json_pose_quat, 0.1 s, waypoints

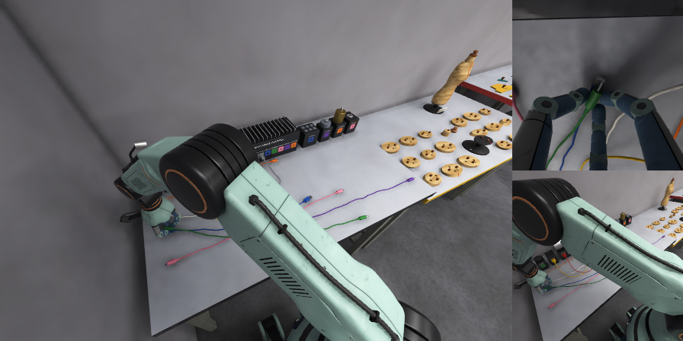R 459 350 26, 0 0 -100, 88 -48 1, 13, tips 0 -20 149, 11 5 147, -9 7 147. Base. Camera 47 181 681, 62 -24 -75, -37 -93 0
{"arm": {"position": [0.459, 0.350, 0.026], "rotation": [0.003, 0.859, 0.512, 0.001], "gripper": 0.013, "thumb": [0.000, -0.020, 0.149], "index": [0.011, 0.005, 0.147], "middle": [-0.009, 0.007, 0.147]}, "base": [0.000, 0.000, 0.000]}

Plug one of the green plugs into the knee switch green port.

{"arm": {"position": [0.459, 0.350, 0.025], "gripper": 0.011, "thumb": [0.000, -0.019, 0.148], "index": [0.010, 0.006, 0.147], "middle": [-0.011, 0.005, 0.147]}}
